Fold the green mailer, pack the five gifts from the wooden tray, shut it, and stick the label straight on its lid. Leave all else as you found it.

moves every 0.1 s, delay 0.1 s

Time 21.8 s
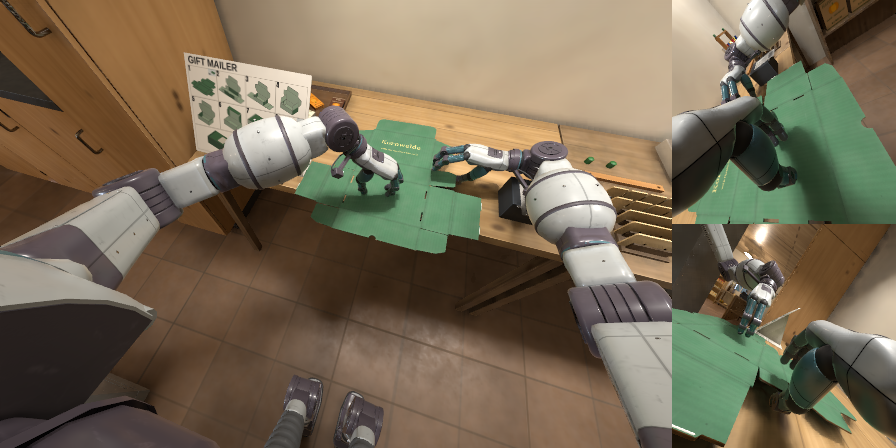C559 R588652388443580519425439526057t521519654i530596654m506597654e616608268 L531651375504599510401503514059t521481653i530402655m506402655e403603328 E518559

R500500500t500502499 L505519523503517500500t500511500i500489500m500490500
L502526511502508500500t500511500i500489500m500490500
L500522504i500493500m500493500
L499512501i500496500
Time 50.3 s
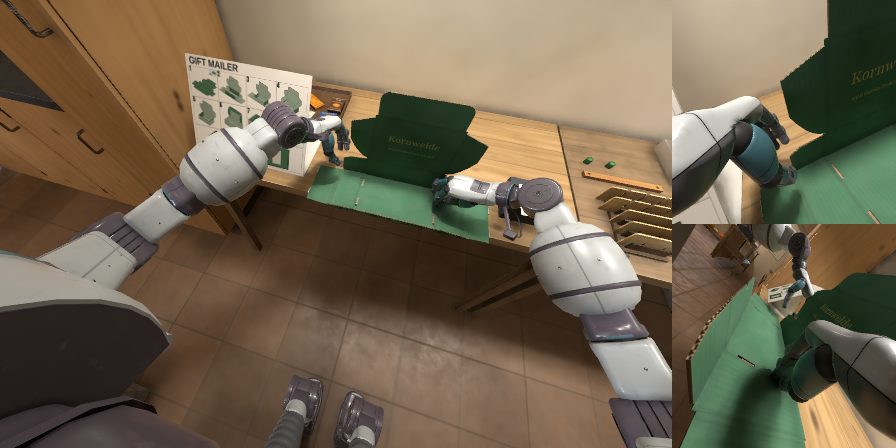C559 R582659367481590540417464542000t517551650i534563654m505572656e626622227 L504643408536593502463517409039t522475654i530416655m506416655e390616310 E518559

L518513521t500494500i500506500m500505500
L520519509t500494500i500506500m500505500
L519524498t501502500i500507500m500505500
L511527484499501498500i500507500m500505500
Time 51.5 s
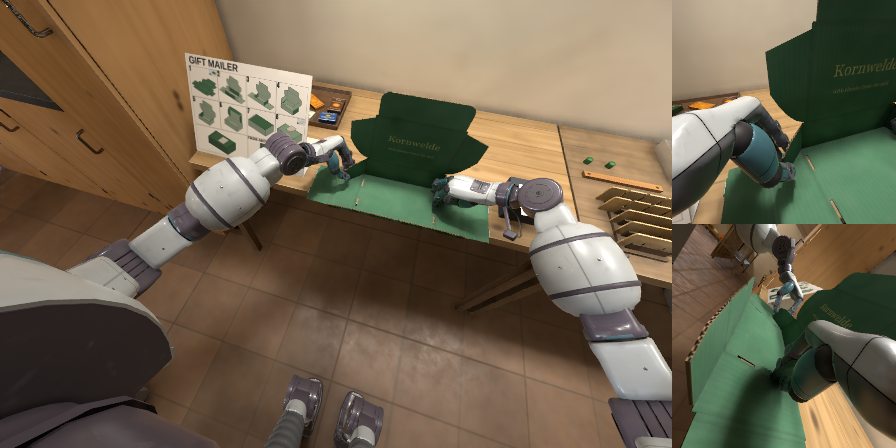C559 R582659367480590540417463542000t517551650i534563654m505572656e626622227 L511651392555583501476517404017t523470654i530432656m506434654e389630289 E518559

L517504482497482493500t500470491i499524490m500507497
L520504484498483494500e541535460
L524504485498483494500t499472491e547532462
L532504488498484494500
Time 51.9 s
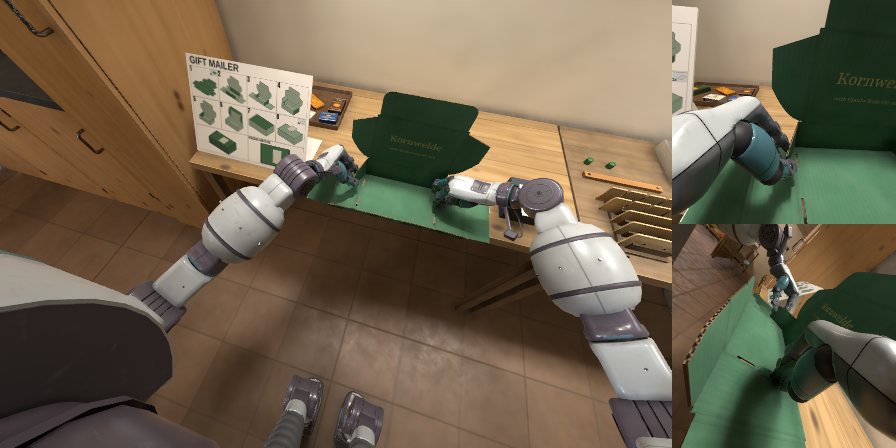C559 R583659367481590540417464542000t517550650i534562654m505571656e626622227 L514651387561578513500516401012t525467653i529429657m506440651e400641276 E518559

L540505490499484494500
L545505496499486495500e567521477
L545505500499488495500e550510494
L528502505500493498500t499482494i500516492m501504499e524502506
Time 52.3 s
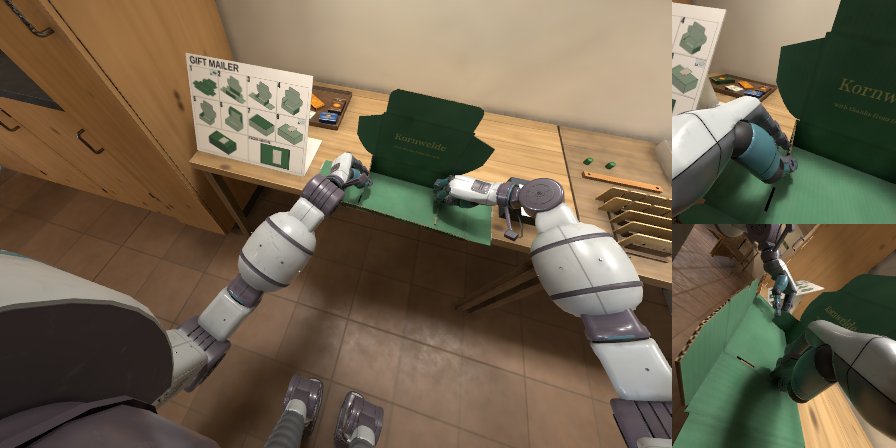C559 R583659367481590540417464542000t518550650i535564655m505568655e626622228 L528652384563572530530513405000t524453650i529439654m506440651e430653261 E518559

L506502504500499500500
L484502500499509503500t497507503i500496501m500494504
L470500498499517505500t497505503i498497501
L461499503500522507500t497501503e426476529
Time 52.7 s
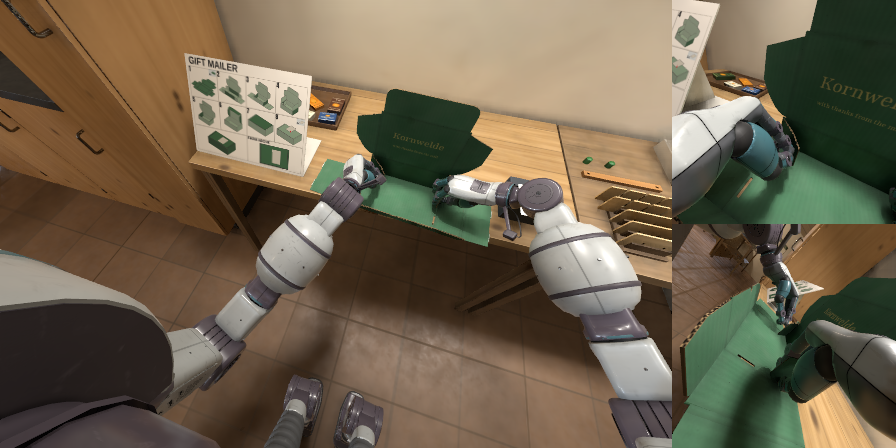C559 R582659367481590540417463542000t518550650i535564655m505568655e625622227 L528652384563573528527513405000t523454651i531437654m507439653e420650266 E518559

L461496508500524508500t499497501e434472530
L462485505500521507500t499495500e438469528
L464475496500517505500t500494500e440466523
L470472485500510503500t500497499i500502499m500501500e451473509
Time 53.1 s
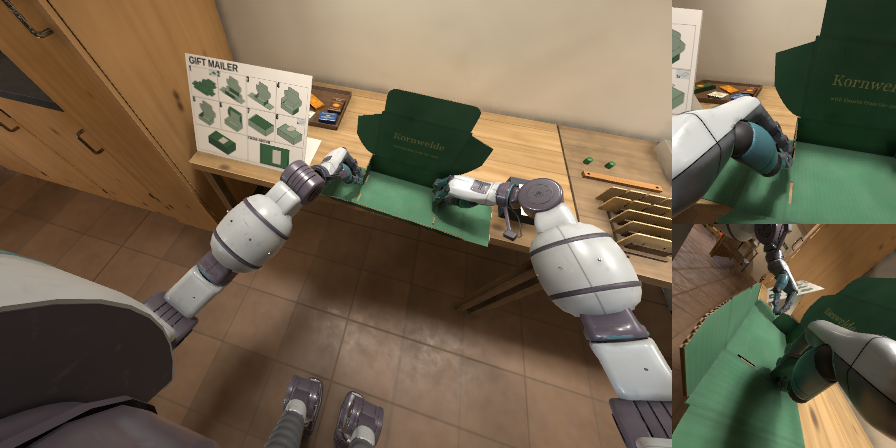C559 R582659367481590540417464542000t518550650i535564655m505568655e626622227 L512648384561579511498516401000t521453653i530436655m506435654e395639276 E518559

L477474482t502487495i499509496m500505498
L488484487t503477491i499516493m500508496
L496495495t503474489i499518492m500508496
hold
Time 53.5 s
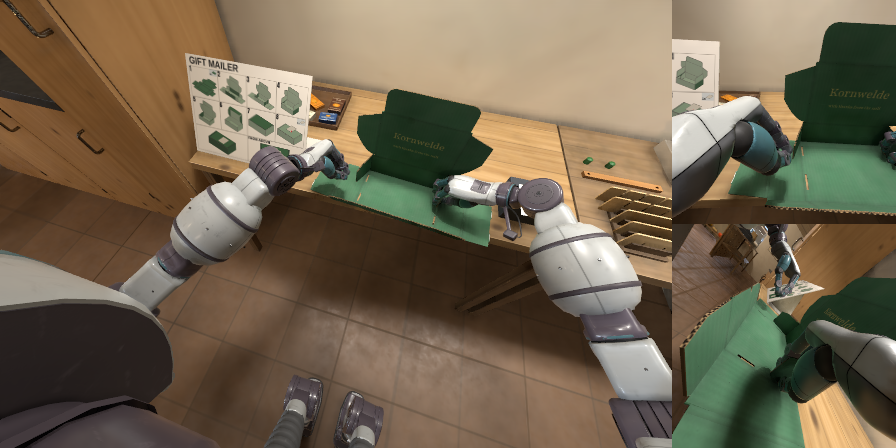C559 R583659367481590540417464543000t518550650i535564655m505568655e626622228 L504639378560580508492516402000t521448652i529436654m506439653e386634275 E518559

hold
Lm501505497
hold
L500501503
hold
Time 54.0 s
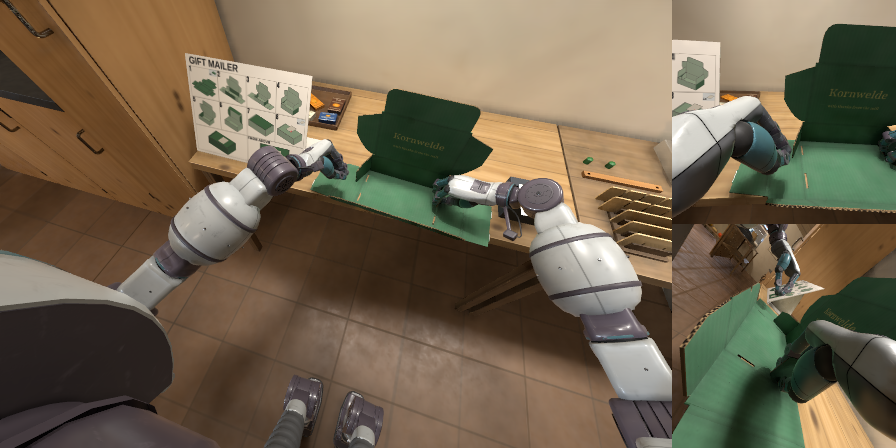C559 R583659367481590540417464543000t518550650i535564655m505568655e626622227 L504639378560580508491516402000t520448652i527436654m506440653e386634275 E518559

hold
hold
L507510514500504501500
L514519527501509502500
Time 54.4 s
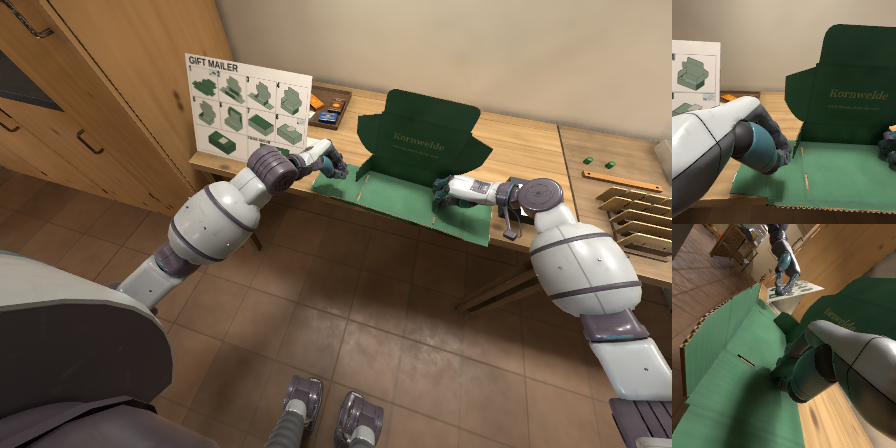C559 R583659367481590540417464543000t518550650i535564655m505568655e626622228 L505640380560580507490516402000t520448652i527436654m506440653e386634277 E518559

L518526536501511503500
L519527536501511502500
L521524528500507501500
L523521517499501499500
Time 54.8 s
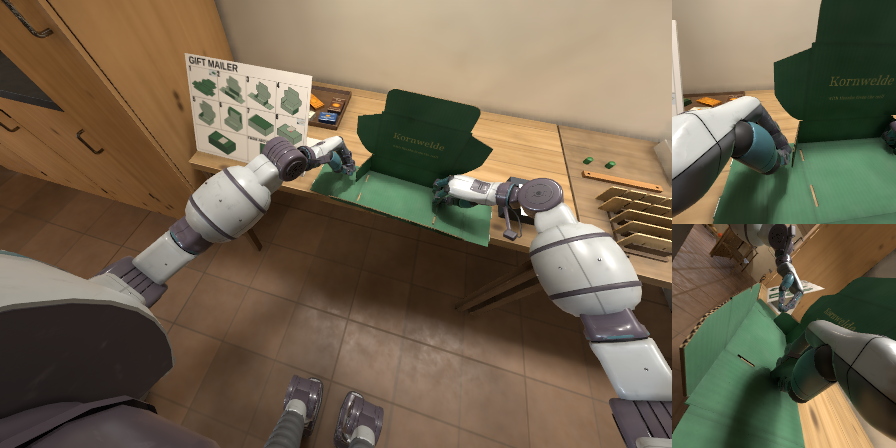C559 R583659367481590540417464543000t518550650i535564655m505568655e626622227 L512649392558582499476517404000t520448652i527436654m506440653e391630291 E518559

L523514500498493496500
L521508488498486494500
L519503484498482494500
L520502486498481494500
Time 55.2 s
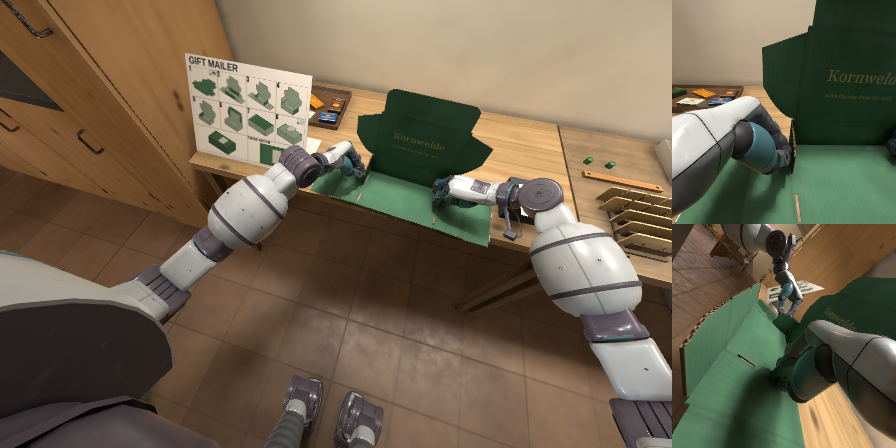C559 R583659367481590540417464543000t518550650i535564655m505568655e626622227 L520652390562578504488515402000t520448652i527436654m506440653e400637286 E518559

L526502490499481494500
L532504494499482494500e565528462
L536503500500483495500e564520473
L533503505500484496500e550511487
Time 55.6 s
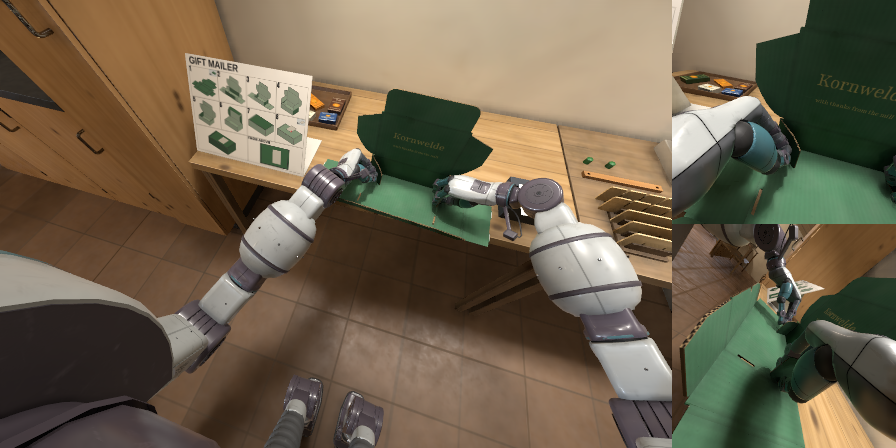C559 R583659367481590540417464543000t518550650i535564655m505568655e626622227 L532652387566572520516513402000t520448652i527436654m506440653e427651267 E518559

L522502506500489498500e529504496
hold
L501501502500499500500
L500502501
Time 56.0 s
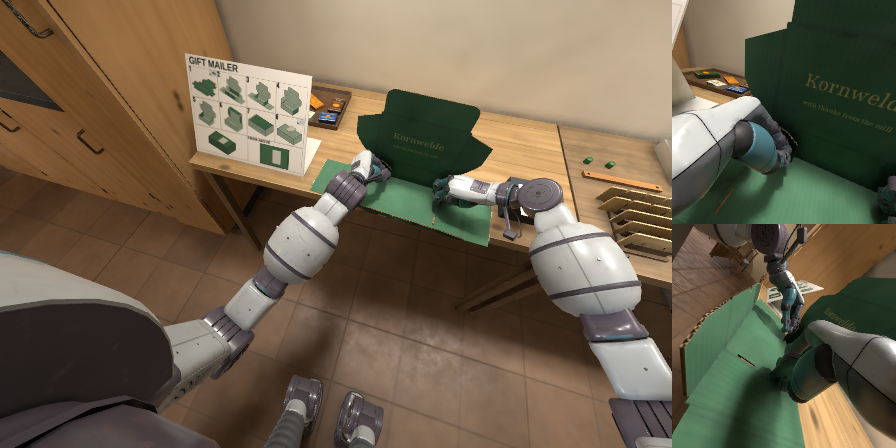C559 R583659367481590540417464543000t518550650i535564655m505568655e626622227 L538652389565571527526512404000t520448652i527436654m506440653e434652267 E518559

hold
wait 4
L501503502
hold
hold
